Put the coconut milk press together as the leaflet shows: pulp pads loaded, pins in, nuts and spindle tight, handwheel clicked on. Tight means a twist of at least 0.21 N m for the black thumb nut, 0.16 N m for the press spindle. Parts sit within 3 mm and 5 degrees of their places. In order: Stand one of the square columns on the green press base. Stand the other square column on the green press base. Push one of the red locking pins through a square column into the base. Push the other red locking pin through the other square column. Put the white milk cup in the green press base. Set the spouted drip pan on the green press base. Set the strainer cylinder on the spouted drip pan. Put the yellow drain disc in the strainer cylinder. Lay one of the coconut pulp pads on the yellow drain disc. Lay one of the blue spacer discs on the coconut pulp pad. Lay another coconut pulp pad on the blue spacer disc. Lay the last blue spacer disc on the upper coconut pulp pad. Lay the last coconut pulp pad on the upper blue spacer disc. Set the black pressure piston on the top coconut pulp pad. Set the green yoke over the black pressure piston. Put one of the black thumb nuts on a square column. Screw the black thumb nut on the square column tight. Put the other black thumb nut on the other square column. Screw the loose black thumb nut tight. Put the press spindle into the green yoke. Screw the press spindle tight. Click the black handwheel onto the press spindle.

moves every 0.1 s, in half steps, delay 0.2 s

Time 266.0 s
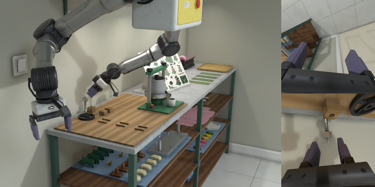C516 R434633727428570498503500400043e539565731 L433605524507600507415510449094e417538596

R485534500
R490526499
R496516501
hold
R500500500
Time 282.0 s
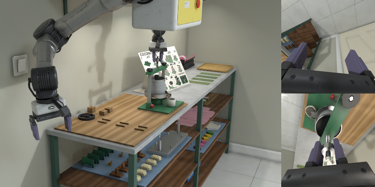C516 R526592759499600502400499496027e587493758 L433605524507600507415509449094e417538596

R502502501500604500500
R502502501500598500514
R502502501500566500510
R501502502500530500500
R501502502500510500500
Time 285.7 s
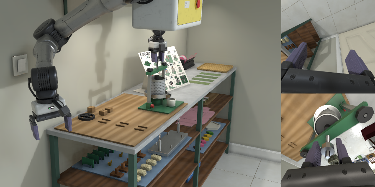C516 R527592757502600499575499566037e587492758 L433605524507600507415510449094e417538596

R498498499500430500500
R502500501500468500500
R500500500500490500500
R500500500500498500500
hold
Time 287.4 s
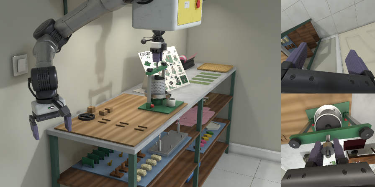C516 R527592758501600500552500585027e587492758 L433605524507600507415509449094e417538596

R501502502501610498500
R502502501501610498500
R502502501500610500500
R502502501500610500500
R502502501501608498500
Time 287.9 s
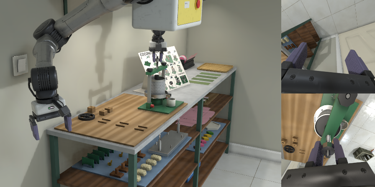C516 R527592757500600498600500497027e587493758 L433605524507600507415509449094e417538596

R502502501501608498500
R502500501500610500500
R502500501500610500500
R502500501499610498500
R502500501499610498500
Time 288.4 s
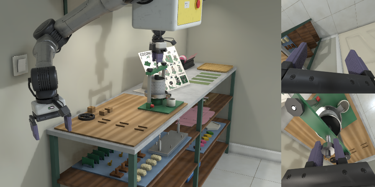C516 R525592757499600499548500412027e587493758 L433605524507600507415509449094e417539596

R502500501500610500500
R502500501500610500500
R502500501498608499500
R502500501498608499500
R500500500500610500500
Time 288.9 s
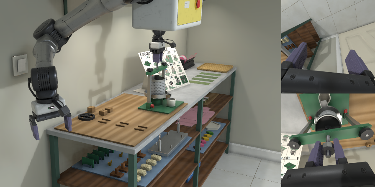C516 R525592758498600500447499415027e587493758 L433605524507600507415509449094e417538596

R500500500500610500500
R500500500498610499500
R500500500498610499500
R500500500500608500500
R500500500500610500500
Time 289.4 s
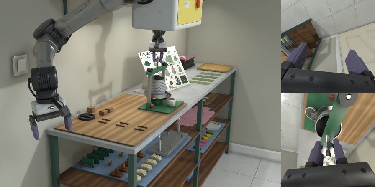C516 R526592759499600501400499503027e587493758 L433605524507600507415509449094e417538596

R500500500500604500515
R499500502500568500510
R501500502500530500500
R502500501500510500500
hold
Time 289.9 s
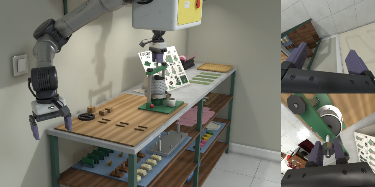C516 R527592759500600501441499581027e587493758 L433605524507600507415509449094e417538596

hold
hold
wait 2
R500500500500454500500
R499500502500408500500
R499500502500392500500
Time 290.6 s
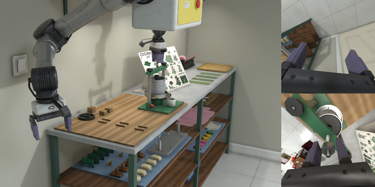C516 R527592759501600501445499583037e587493758 L433605524507600507415510449094e417538596

R500500500500392500500
R501500498500390500500
R498500499500390500500
R498500499500390500500
R500500500500390500500
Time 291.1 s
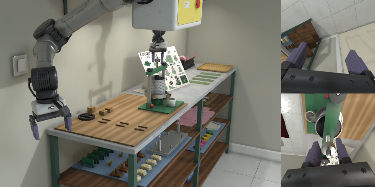C516 R526592759499600501400499501037e587493758 L433605524507600507415510449094e417538596

R502500501500390500500
R502500501500392500500
R500500500500392500500
R500500500500392500500
R500500500500390500500
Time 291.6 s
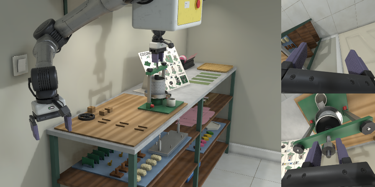C516 R525592758499600500449499414037e587493758 L433605524507600507415510449094e417538596

R500500500500390500500
R500500500500390500500
R500500500499390502500
R500500500499392502500
R499500502500392500500
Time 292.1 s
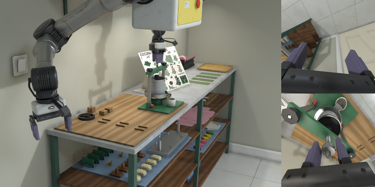C516 R526592757500600499549499413037e587493758 L433605524507600507415510449094e417538596

R500500500500390500500
R500500500500390500500
R500500500500390500500
R500500500500390500500
R500500500500392500500
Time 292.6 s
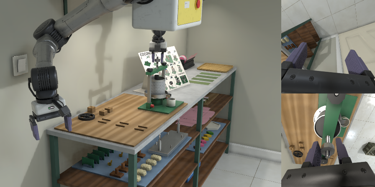C516 R527592757500600499600500499037e587492758 L433605524507600507415510449094e417538596

R500500500500392500500
R500500500500392500500
R500500500500396500500
R500500500500430500500
R500500500500468500500
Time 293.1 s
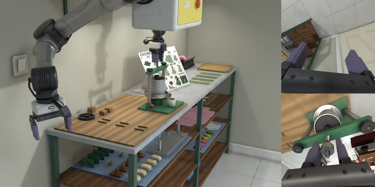C516 R528592758501600499552500586037e587492758 L433605524507600507415510449094e417538596

hold
hold
R500500500500500500483
hold
hold
hold
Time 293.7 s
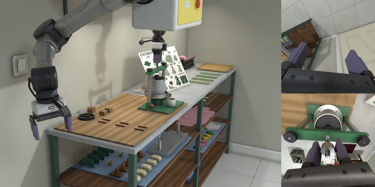C516 R527592758501600500520500598037e586492758 L433605524507600507415510449094e417538596

hold
hold
R499500502500508500500
R502500501500546500500
R502500501500588500490
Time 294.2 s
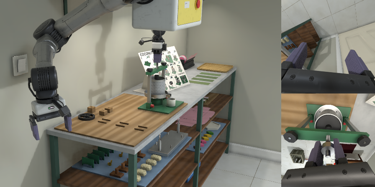C516 R527592758501600500521500598027e586492758 L433605524507600507415509449094e417538596

R501500502500606500500
R501500502501610498500
R501500502501610498500
R501500502500608500500
R501500502501610498500
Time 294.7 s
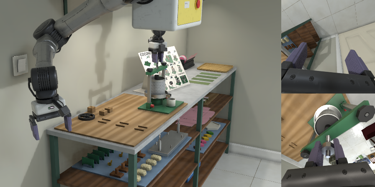C516 R527593757501600499588500548027e586492758 L433605524507600507415509449094e417538596

R501500502501610498500
R501500502500610500500
R501500502500610500500
R503500503500610500500
R503500503500610500500
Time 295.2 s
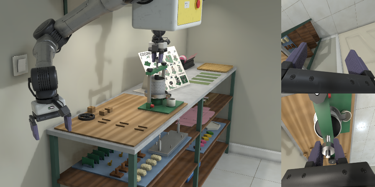C516 R526593756499600499585500448027e586492758 L433605524507600507415509449094e417538596

R501500502499608498500
R501500502498610499500
R502500501500610500500
R502500501500610500500
R502500501498610499500
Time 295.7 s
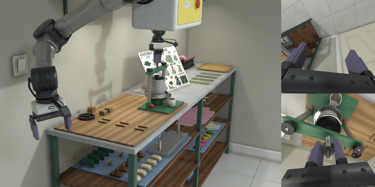C516 R525593757498600500497500400027e586493758 L433605524507600507415509449094e417538596

R502500501498608499500
R502500501500610500500
R502500501500610500500
R502500501498610499500
R501500502498610499500
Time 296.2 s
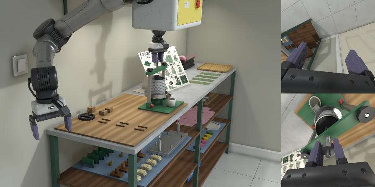C516 R525593758498600501412499452027e586493758 L433605524507600507415509449094e417538596

R500500500500608500500
R500500500500608500500
R500500500500610500500
R500500500500602500514
R499500502500570500510
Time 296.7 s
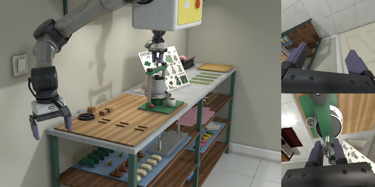C516 R526593759500600502415499552027e586493758 L433605524507600507415510449094e417538596

R499500502500532500500
R502500501500510500500
hold
R500500500
hold
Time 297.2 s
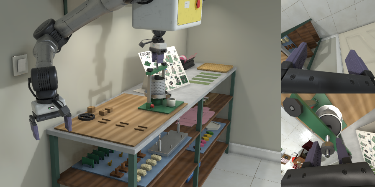C516 R527593759501600501445499584037e586493758 L433605524507600507415510449094e417538596

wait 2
R500500500500454500500
R500500500500406500500
R500500500500392500500
R498500499500392500500
R498500499500392500500
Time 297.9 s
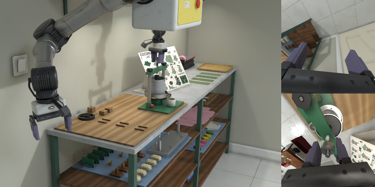C516 R527593759500600501420499560037e586493758 L433605524507600507415510449094e417538596

R500500500500390500500
R502500499500390500500
R500500500500390500500
R500500500500390500500
R500500500500390500500
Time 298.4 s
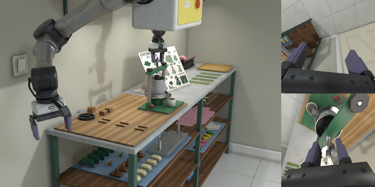C516 R526593759499600501408499461037e586493758 L433605524507600507415510449094e417538596

R500500500500392500500
R500500500500392500500
R500500500500390500500
R500500500499390502500
R500500500500392500500
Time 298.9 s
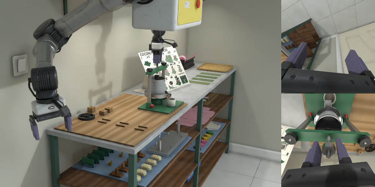C516 R525593757499600500488500401037e586493759 L433605524507600507415510449094e417538596

R500500500500392500500
R500500500498390499500
R500500500500390500500
R500500500500390500500
R500500500500392500500
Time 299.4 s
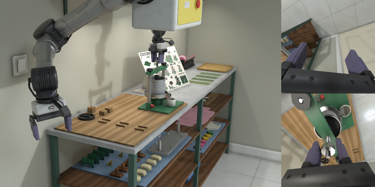C516 R526593757500600498580499440037e586493759 L433605524507600507415509449094e417538596

R500500500500392500500
R500500500500390500500
R500500500500390500500
R500500500500392500500
R500500500500392500500
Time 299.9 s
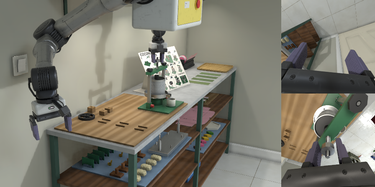C516 R527593757501600499592499540037e586493759 L433605524507600507415510449094e417538596

R500500500500398500500
R502500501500432500500
R502500501500468500500
R500500500500488500500
hold
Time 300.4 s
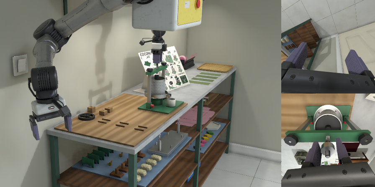C516 R528593758501600500525500597037e586492759 L433605524507600507415510449094e417538596

hold
R500500500500502500483
hold
hold
hold
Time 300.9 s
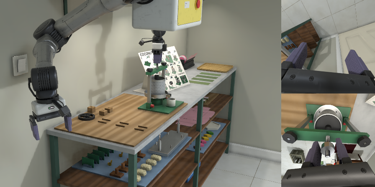C516 R528593758501600500520500598037e586492759 L433605524507600507415510449094e417538596

hold
hold
R499500502500508500500
R499500502500546500490
R499500502500588500500
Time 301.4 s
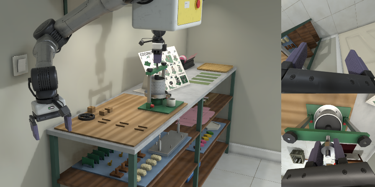C516 R527593758501600500521500598027e586492759 L433605524507600507415509449094e417538596

R499500502500606500500
R501500502500608500500
R501500502500610500500
R501500502500610500500
R501500502500610500500
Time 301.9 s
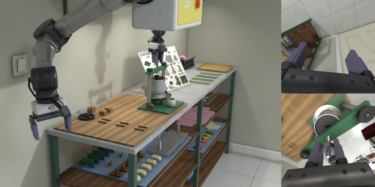C516 R527593757501600499588500548027e586493759 L433605524507600507415509449094e417538596

R501500502500610500500
R501500502500610500500
R501500502500610500500
R501500502500610500500
R503500503500612500500
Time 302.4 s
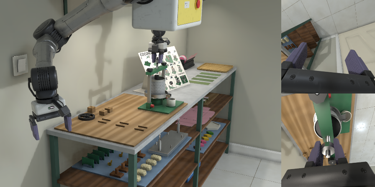C516 R526593756500600499586500448027e586493759 L433605524507600507415509449094e417538596

R503500503500612500500
R503500503500610500500
R502500501500610500500
R502500501500610500500
R502500501498610499500
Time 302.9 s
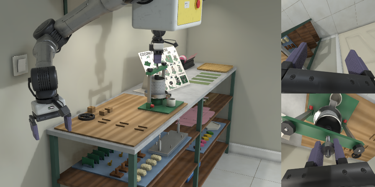C516 R525593757498600500498500400027e586493759 L433605524507600507415509449094e417538596

R502500501498610499500
R502500501500610500500
R502500501500608500500
R502500501498608499500
R502500501498610499500
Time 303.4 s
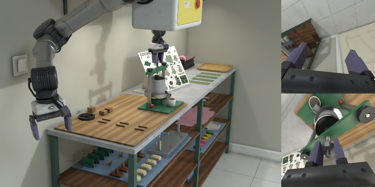C516 R525594758498600501412499452027e586493759 L433605524507600507415509449094e417538596

R500500500500610500500
R500500500500610500500
R500500500498610499500
R500500500498602499514
R500500500500568500510
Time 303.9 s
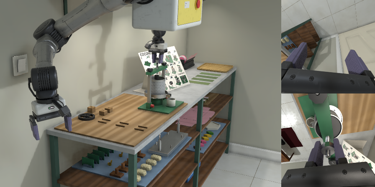C516 R526594759500600502415499552027e586493759 L433605524507600507415510449094e417538596

R500500500500532500500
hold
hold
R500500500500500500500
hold
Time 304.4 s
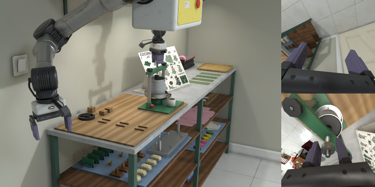C516 R527594759501600501445499584037e586493759 L433605524507600507415510449094e417538596

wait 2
R500500500500454500500
R500500500500408500500
R500500500500392500500
R500500500500390500500
R500500500500390500500
R500500500500390500500
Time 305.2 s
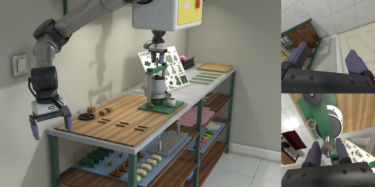C516 R526594759500600502409499542037e586493759 L433605524507600507415510449094e417538596

R500500500500390500500
R500500500500392500500
R500500500500392500500
R500500500500390500500
R500500500500390500500
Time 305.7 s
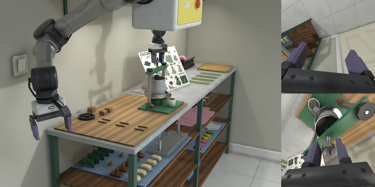C516 R525594758499600501418499443037e586493759 L433605524507600507415510449094e417538596

R500500500500390500500
R500500500500390500500
R500500500500392500500
R500500500500392500500
R500500500500390500500
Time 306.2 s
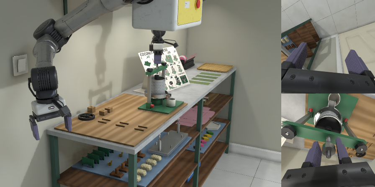C516 R525594757499600499509499400037e586493759 L433605524507600507415510449094e417538596

R500500500500390500500
R500500500500392500500
R500500500500392500500
R500500500498390499500
R500500500498390499500
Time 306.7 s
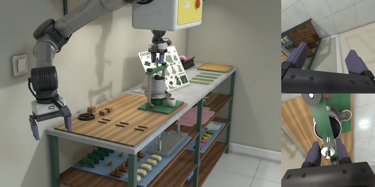C516 R526594757500600499591500458037e586493759 L433605524507600507415510449094e417538596

R500500500500392500500
R500500500500392500500
R500500500500390500500
R500500500500390500500
R500500500500398500500
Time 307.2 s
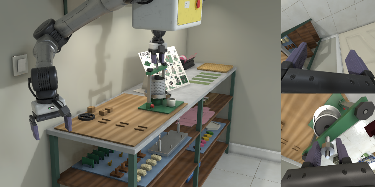C516 R527594757501600499582499557037e586493759 L433605524507600507415510449094e417538596

R500500500500432500500
R500500500500468500500
R500500500500490500500
R500500500500498500500
hold
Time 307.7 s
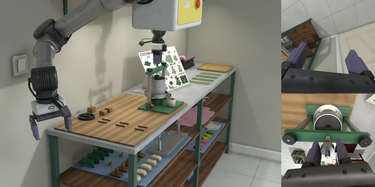C516 R527594758502600500521499598037e586493759 L433605524507600507415510449094e417538596

R500500500500500500483
hold
hold
hold
hold
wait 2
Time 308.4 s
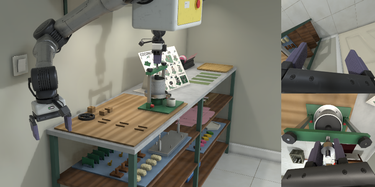C516 R527594758502600500520499598027e586493759 L433605524507600507415509449094e417538596

hold
R502500501500526500490
R502500501500570500500
R501500502500600500500
R501500502500608500500
R501500502500608500500
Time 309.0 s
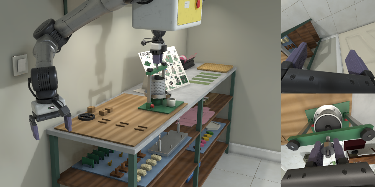C516 R527594757501600500553500585027e586493759 L433605524507600507415509449094e417538596

R501500502500610500500
R501500502500610500500
R501500502500608500500
R501500502501610498500
R501500502501610498500
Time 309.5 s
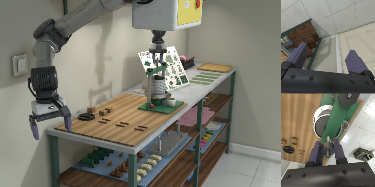C516 R527594756500600498600500497027e586493759 L433605524507600507415509449094e417538596

R501500502500610500500
R501500502500610500500
R501500502501608498500
R501500502501610498500
R504500501500610500500
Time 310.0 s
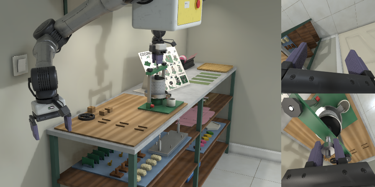C516 R525594757499600499548500412027e586493759 L433605524507600507415509449094e417538596

R504500501500610500500
R502500501499608498500
R501500502499608498500
R502500501500610500500
R502500501500610500500
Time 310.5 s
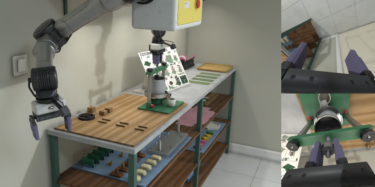C516 R525594758498600500448499415027e586493759 L433605524507600507415509449094e417538596

R502500501500610500500
R500500500500610500500
R500500500500610500500
R500500500500610500500
R500500500500608500500
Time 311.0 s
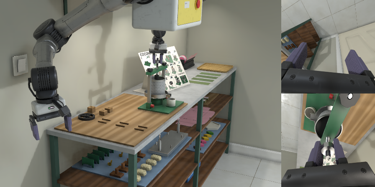C516 R526594759499600501400499503027e586493759 L433605524507600507415509449094e417538596

R500500500500608500500
R500500500500588500515
R500500500500550500510
R500500500500520500500
hold
